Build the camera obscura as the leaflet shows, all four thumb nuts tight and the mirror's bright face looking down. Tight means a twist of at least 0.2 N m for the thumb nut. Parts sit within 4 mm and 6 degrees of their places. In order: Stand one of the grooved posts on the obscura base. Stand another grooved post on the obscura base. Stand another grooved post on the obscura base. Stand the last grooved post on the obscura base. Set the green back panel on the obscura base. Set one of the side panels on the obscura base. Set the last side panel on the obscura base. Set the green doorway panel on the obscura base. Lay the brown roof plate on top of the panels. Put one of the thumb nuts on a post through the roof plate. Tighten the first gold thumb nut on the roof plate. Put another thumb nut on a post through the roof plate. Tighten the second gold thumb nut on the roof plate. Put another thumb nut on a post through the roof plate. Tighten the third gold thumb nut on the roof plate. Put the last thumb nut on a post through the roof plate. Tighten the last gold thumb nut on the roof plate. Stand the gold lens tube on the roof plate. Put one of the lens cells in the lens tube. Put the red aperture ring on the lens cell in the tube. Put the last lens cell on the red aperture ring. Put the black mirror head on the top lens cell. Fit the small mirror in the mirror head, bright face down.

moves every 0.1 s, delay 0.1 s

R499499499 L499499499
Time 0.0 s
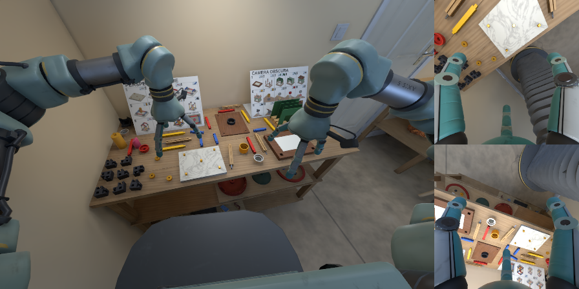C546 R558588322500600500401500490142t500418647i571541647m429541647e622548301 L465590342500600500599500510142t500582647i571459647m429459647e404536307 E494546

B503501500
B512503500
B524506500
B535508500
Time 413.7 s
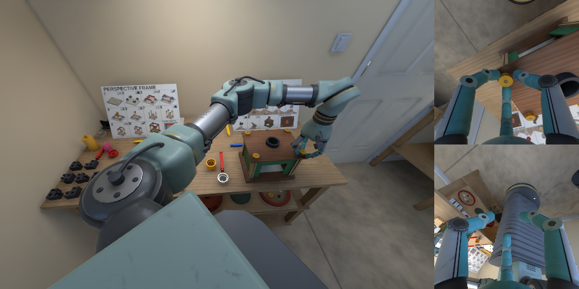C545 R629576199481596522423500436049t500467647i528516647m472516646e591507136 L586611348500600500402500482026t500521646i518490647m482489646e515556354 E550545

Lt500496500i499500499m504502500
Lt500498501i498500500m500501500
Lt500499499i494503497m504503498
Lt500496497i489506495m509505495
Lt500495497
Li491505496
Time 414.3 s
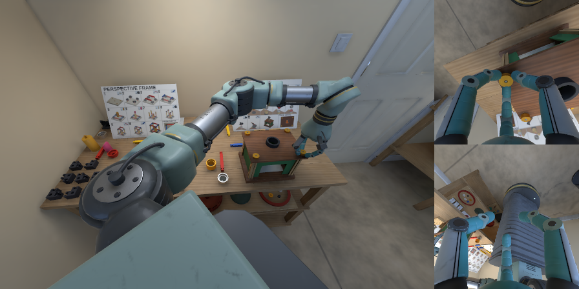C545 R629576199481596522423500436049t500467647i528516647m472516646e591507136 L586611348500600500402500478022t500518646i517491647m483490647e515557354 E550545

Li491504496
hold
Lt500495498m509504496
Li490504496
hold
L499499500500513500500t500494497i490505495m510505495
L499499500500537500500
L499499500500560500500i489505495
L499498500500574500500m511505495
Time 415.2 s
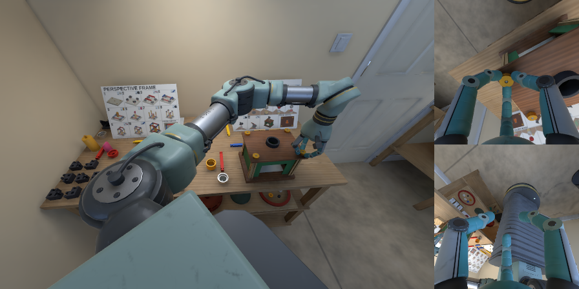C545 R629576199481596522423500436049t500467647i528516647m472516646e591507136 L586611348500600500400500499020t500518645i516492646m484492646e515556354 E550545

L499498500500578500500t500493497i489506495m512505495
L499498500500580500500
L498499500500580500500
L498499500499580500500m512505494
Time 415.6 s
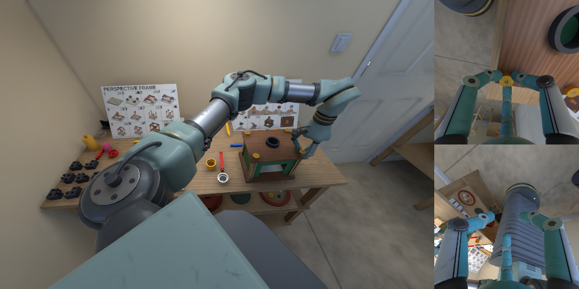C545 R629576199481596522423500436049t500467647i528516647m472516646e591507136 L586611348500600500434499575020t500518645i515492646m484492646e515552353 E550545

L498499499499580500500
L498498499500580500500
L498498499500581500500
L498498499500581500500
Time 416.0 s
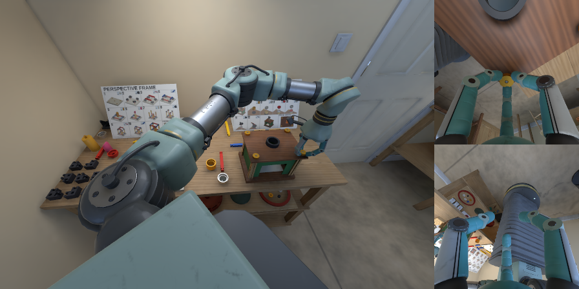C545 R629576199481596522423500436049t500467647i528516647m472516646e591507136 L586611348500600500517500598020t500518645i515492646m484492646e515548353 E550545

L498499500500581500500
L498498500500580500500
L498498500500580499500
L498498500500580500500
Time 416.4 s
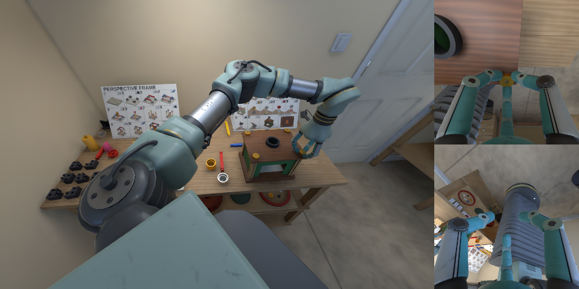C545 R629576199481596522423500436049t500467647i528516647m472516646e591507136 L586611348500600500588500548020t500518645i515492646m484492646e515545352 E550545

L498499500499580500500
L498499500500581500500
L498499500500581500500
L498499500500581500500
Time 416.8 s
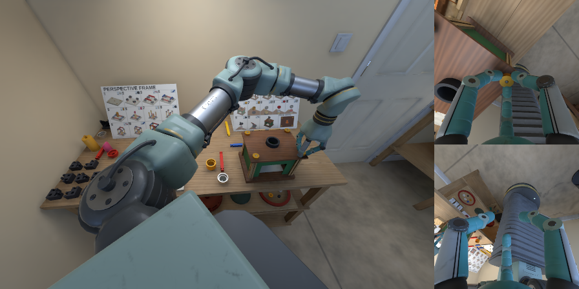C545 R629576199481596522423500436049t500467647i528516647m472516646e591507136 L586611348500600500592500461020t500518645i516492646m484492646e516542352 E550545

L498499500500580500500
L498499500499580500500
L498499500499580500500
L498499500500580500500
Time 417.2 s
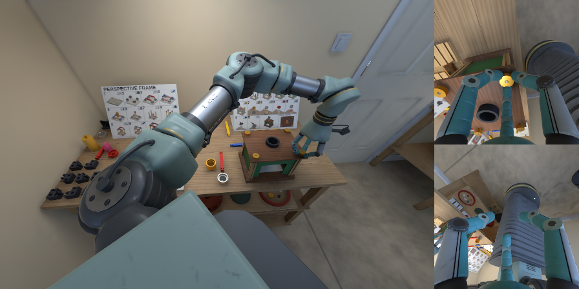C545 R629576199481596522423500436049t500467647i528516647m472516646e591507136 L586611348500600500527500404020t500518645i516492646m484492646e516540351 E550545

L498499500500580500500
L497499500500581500500t500492497m512504495
L498499501500567500500t500496498i494503497m506502497
L498499501500544500500t500501500i499500500m500501500
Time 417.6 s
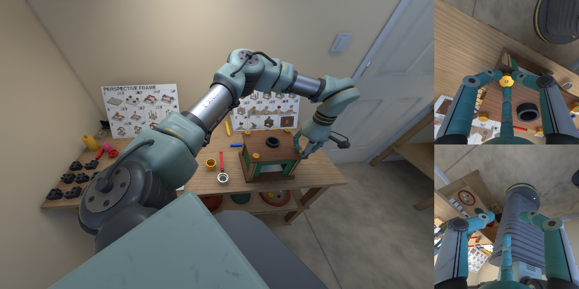C545 R629576199481596522423500436049t500467647i528516647m472516646e591507136 L586611348500600500442500418020t500518645i516492646m484491646e516538351 E550545

Lt500502500i501499500m499500500
L498499500t500503500i502499500m498499500
Lt500503500i503499500m497498500
hold
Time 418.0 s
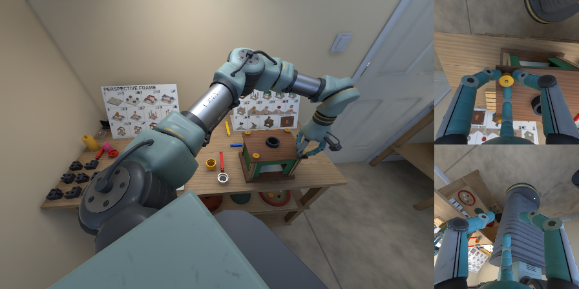C545 R629576199481596522423500436049t500467647i528516647m472516646e591507136 L586611348500600500422500437024t500520646i518491647m482491646e516538351 E550545

Lt500501500
Lt500501500i502498500m499498500
L498498500500487500500m499498500
L498498500500465500500t500502501i501498500
L499499500500444500500e500509501
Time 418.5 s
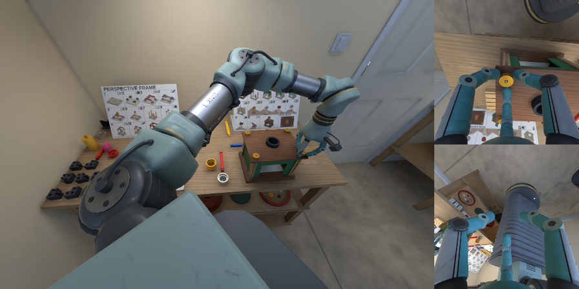C545 R629576199481596522423500436049t500467647i528516647m472516646e591507136 L586611348500600500422500437029t500523646i520490647m480489646e516538351 E550545

L499499500500431499500
L499499501500427499500
L499498501500426500500
L498498500500425500500
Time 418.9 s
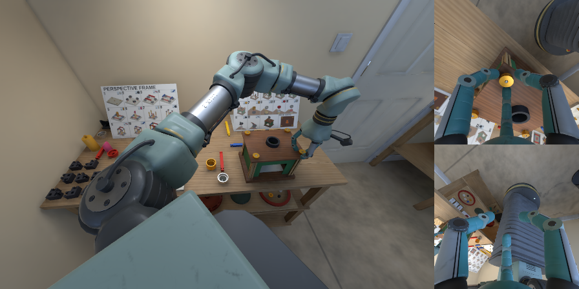C545 R629575199481596522423500436049t500467647i528516647m472516646e591507136 L586611348500600500480500402032t500524647i521488647m479488646e516540351 E550545

L498499499500425500500
L498499499500425500500
L499499500500425500500
L499499501500425500500
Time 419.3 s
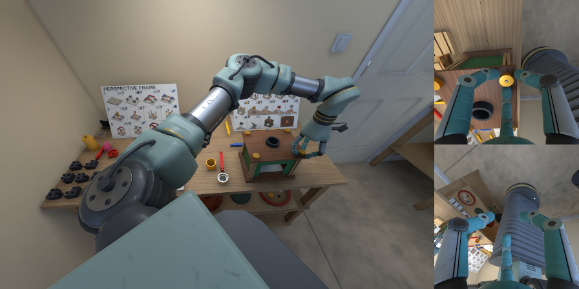C545 R629575199481596522423500436049t500467647i528516647m472516646e591507136 L586611348500600500560500420032t500524647i521488647m479488646e516541352 E550545

L499499501500425500500
L498499500500425500500
L498500500501425500500
L498499500501425500500
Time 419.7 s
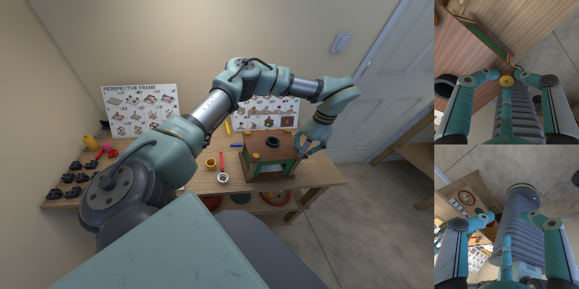C545 R629575199481596522423500436049t500467647i528516647m472516646e591507136 L586611348500600500600500490032t500524647i521488647m479488646e516543352 E550545

L498499500500426500500
L498498500500426500500
L498499500500426500500
L498499500500425500500
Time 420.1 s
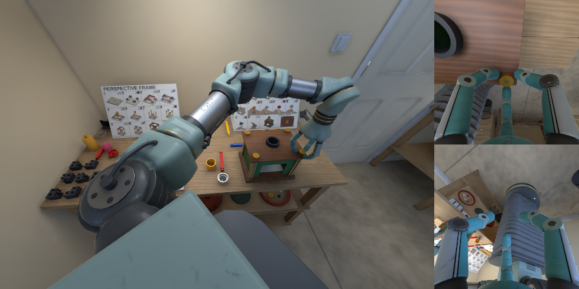C545 R629575199481596522423500436049t500467647i528516647m472516646e591507136 L586611348500600500574500567032t500524647i521488647m479488646e515545353 E550545

L499499500500425500500
L499498499500425500500
L499498500500425500500
L499498499500425500500
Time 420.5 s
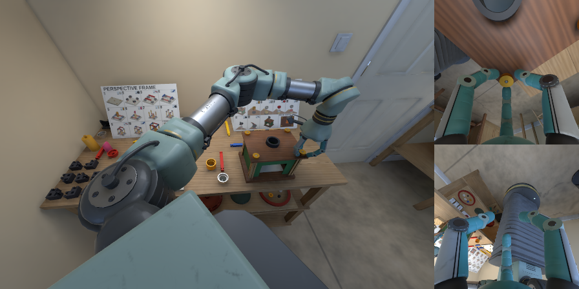C545 R629575199481596522423500436049t500467647i528516647m472516646e591507136 L586611348500600500510500599032t500524647i521488647m479488646e515548353 E550545

L498499500500425500500e503515500
L498500500500425500500
L498499500500425500500
L498499500500425500500
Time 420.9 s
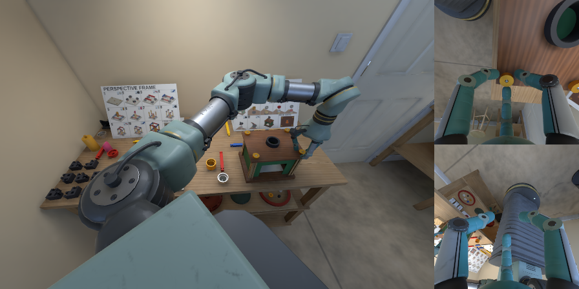C545 R629575199481596522423500436049t500467647i528516647m472516646e591507136 L586611348500600500433500574032t500524647i521488647m479488646e515552354 E550545

L498499500500425500500
L498499500500438500500t500495500i495502500m504502500
L498499500500460500500
Lt500495500i495503500
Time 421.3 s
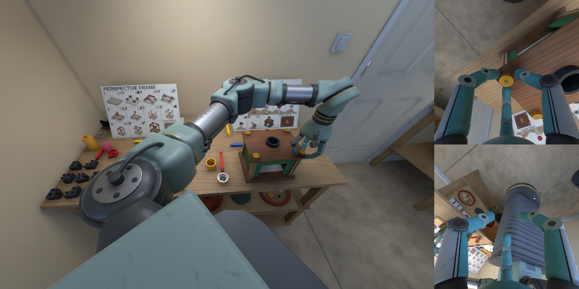C545 R629575199481596522423500436049t500467647i528516647m472516646e591507136 L586611348500600500400500492031t500523647i520489647m480488646e515556354 E550545

Lt500495500i499501500m504502500
Lt500498500i498501499m502501500
Lt500497498i494503497m504502498
Lt500494497i490506495m508505496
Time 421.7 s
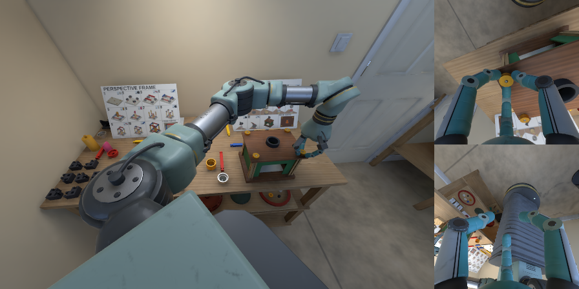C545 R629575199481596522423500436049t500467647i528516647m472516646e591507136 L586611348500600500403500476022t500518646i517490647m483490646e515557354 E550545

Lt500494497i489506495
hold
Li491505496
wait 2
L498499500500525500500
L498499500500550500500
L498498500500571500500
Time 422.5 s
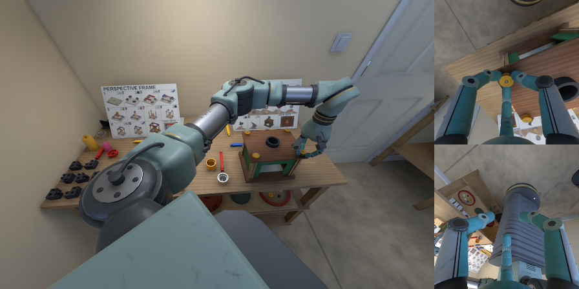C545 R629575199481596522423500436049t500467647i528516647m472516646e591507136 L586611348500600500401500487021t500518646i516490646m484491646e515557354 E550545

L498498500500577500500i491507496m509504496
L499498500500579500500t500493497i490508495m510504495
L499498500500580500500t500492496i489509494m512505494
L499498500500581500500
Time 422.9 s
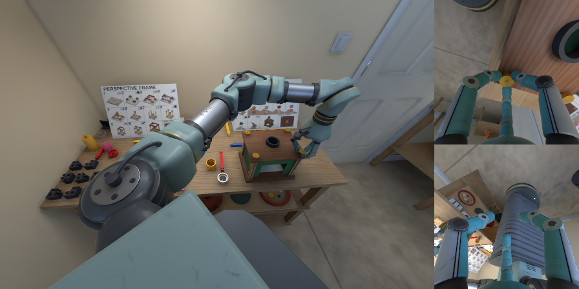C545 R629575199481596522423500436049t500467647i528516647m472516646e591507136 L586611348499600500418500557020t500517646i515490647m483491646e515552354 E550545

L499498500500581499500
L499498500500580499500
L498498500500580500500
L498498500500580500500
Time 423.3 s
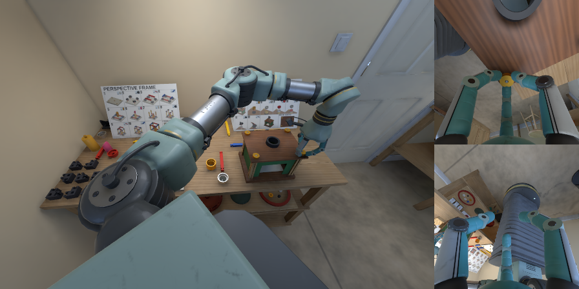C545 R629575199481596522423500436049t500467647i528516647m472516646e591507136 L586611348500600500493500600020t500518646i516491647m484491646e515548353 E550545

L499498500500581500500
L499498500500581500500
L499498500500581500500
L498498500500580500500
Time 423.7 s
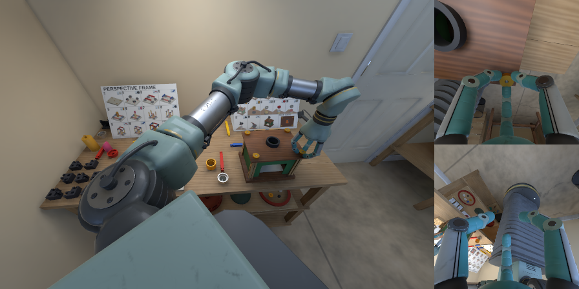C545 R629575199481596522423500436049t500467647i528516647m472516646e591507136 L586611348500600500581500559020t500518646i516491647m484491646e515545353 E550545

L498498500499580500500
L498498500500580500500
L498498499499580500500
L498498499500580499500
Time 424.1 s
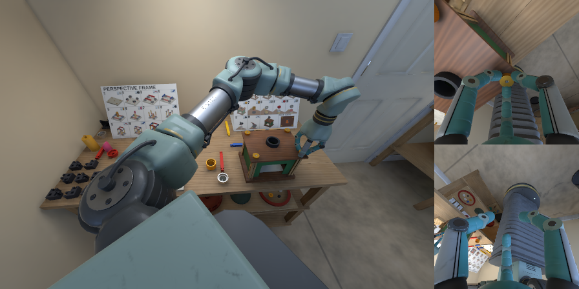C545 R629575199481596522423500436049t500467647i528516647m472516646e591507136 L586611348500600500599500485020t500518646i516491647m484491646e516542352 E550545

L499498500499580500500
L499498500500581500500
L499498500500581500500
L498498499500581499500
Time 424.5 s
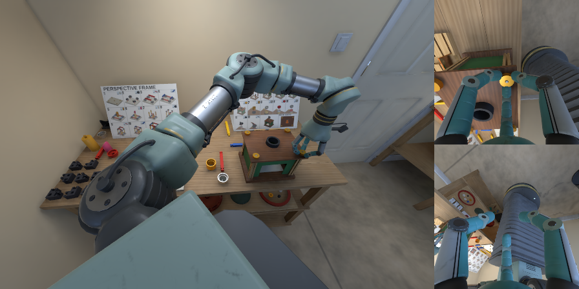C545 R629575199481596522423500436049t500467647i528516647m472516646e591507136 L586611348500600500540500408020t500518646i516491647m484491646e516540351 E550545

L498498500500580500500
L498498500500580500500
L498498500500576500500t500494497i492507495m508504496
L498498500500556500500t500498499i497502499m503501499
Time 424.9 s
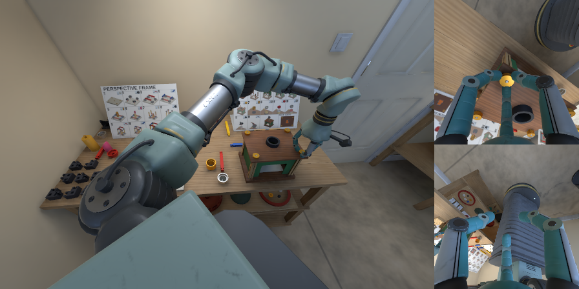C545 R629575199481596522423500436049t500467647i528516647m472516646e591507136 L586611348500600500453500411020t500518646i516491647m484491646e516538351 E550545

Lt500501500i501499500m499500500
L498498500500512500500t500502500i502499500m498499500
Lt500503500i503499500m497498500
Lt500503500i503499500m497498500
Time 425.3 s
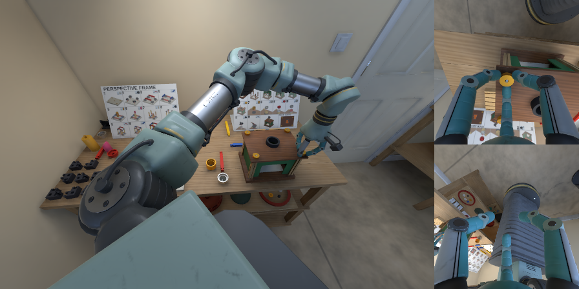C545 R629575199481596522423500436049t500467647i528516647m472516646e591507136 L586611348500600500424500435024t500520646i518490647m482490646e516538351 E550545

Lm498499500
Lt500502500i502498500m499499500
L499499499500496500500m499499500
L499499500500476500500
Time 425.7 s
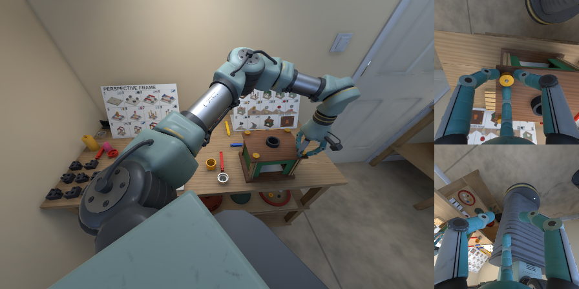C545 R629575199481596522423500436049t500467647i528516647m472516646e591507136 L586611348500600500424500435030t500523646i520488647m480489646e516538351 E550545

L498499500500453500500t500501501
L498499500500435500500
L498499500500427500500t500501500
L498499500500425500500m499500501
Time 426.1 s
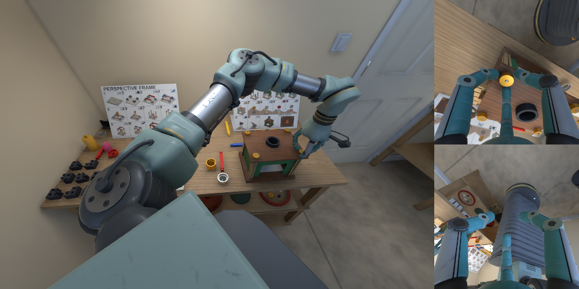C545 R629575199481596522423500436049t500467647i528516647m472516646e591507136 L586611348500600500454500411032t500524647i521488647m479488646e516538351 E550545

L499499500500424500500e501509501
L498499500500423499500
L498499500500423500500
L498499500500423500500
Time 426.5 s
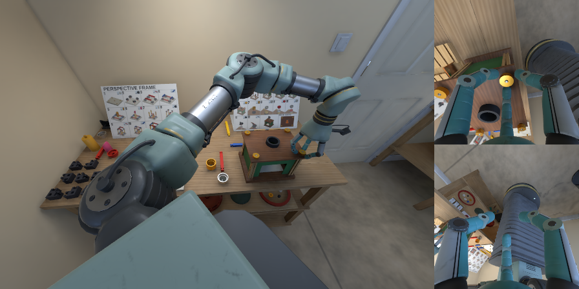C545 R629575199481596522423500436049t500467647i528516647m472516646e591507136 L586611348500600500546500411033t500525646i521488647m478488647e516540351 E550545

L499499500500424500500
L499499500500424500500
L499499501501424500500
L498499500500424500500
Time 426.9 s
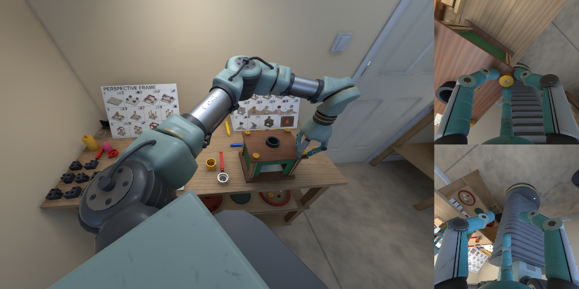C545 R629575199481596522423500436049t500467647i528516647m472516646e591507136 L586611348500600500597500476033t500525646i521488647m478488647e516542352 E550545

L498499500500423500500
L498499500500424500500
L498499500500424500500
L498499500500424500500e502512501
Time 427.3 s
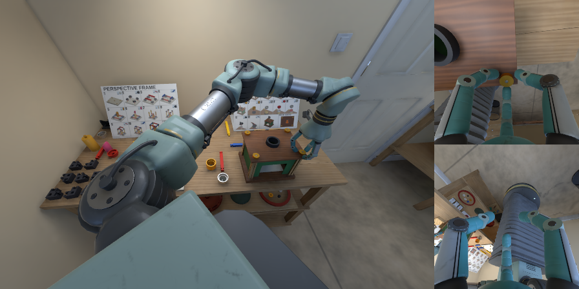C545 R629575199481596522423500436049t500467647i528516647m472516646e591507136 L586611348500600500582500557033t500525646i521488647m478488647e515544352 E550545

L499499499500423500500
L499499500500423500500
L499498500500424500500
L498499500500424500500
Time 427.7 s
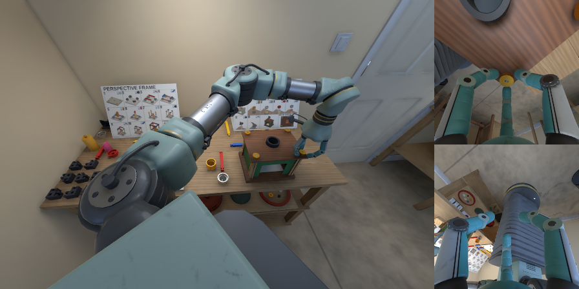C545 R629575199481596522423500436049t500467647i528516647m472516646e591507136 L586611348500600500511500599033t500525646i521488647m478488647e515547353 E550545

L498499500500424500500
L498499500500424500500
L499499500500424500500
L499499500500424500500
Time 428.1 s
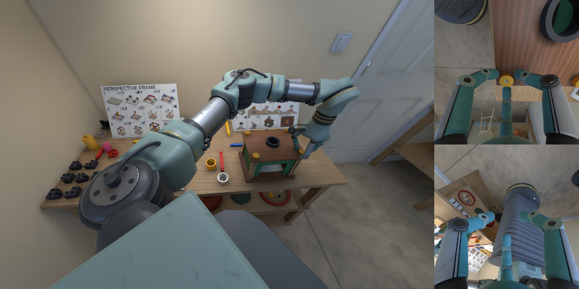C545 R629575199481596522423500436049t500467647i528516647m472516646e591507136 L586611348500600500433500574033t500525646i521488647m478488647e515551354 E550545

L498499499500427500500t500496500i496503499m505502499
L498499499500447500500i495503499
L498498500500470500500t500496500i495503500m505503500
L498499500t500495500i496502500m504502500
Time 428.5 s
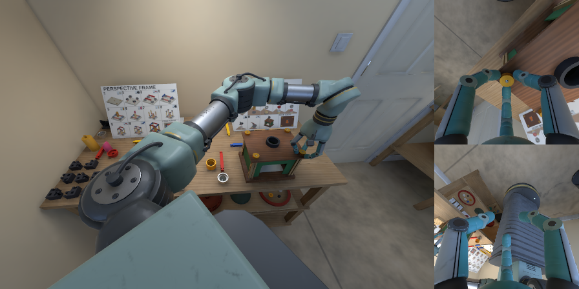C545 R629575199481596522423500436049t500467647i528516647m472516646e591507136 L586611348500600500400500509026t500521646i518490646m482490646e515554354 E550545

Li501500500m504502500
Lt500499500i497502499m502502499
Lt500496498i492504496m507504496
Lt500495497i490505495m509505495
Lm508505496
hold
Li492504497
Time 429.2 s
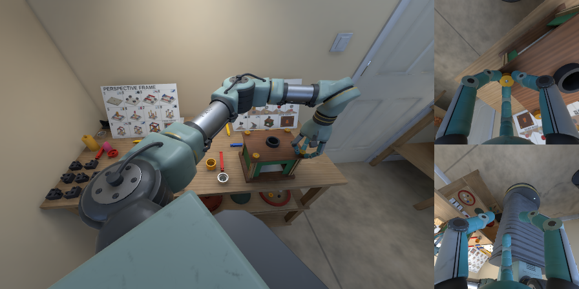C545 R629575199481596522423500436049t500467647i528516647m472516646e591507136 L586611348500600500400500504021t500518646i516491646m484491646e515554354 E550545

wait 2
L498498500500524500500
L498498500500547500500
L498498500500567500500
L498498500500574500500
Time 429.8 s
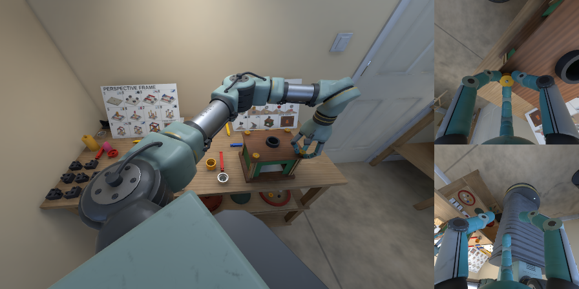C545 R629575199481596522423500436049t500467647i528516647m472516646e591507136 L586611348500600500405500533021t500518646i516490646m484491646e515553354 E550545

L499498500500576500500t500494497i492507495m510504495
L499498500500576500500t500493497i491507495m511505495
L499498500500576500500t500492496i489508494m512506494
L499498500500576500500
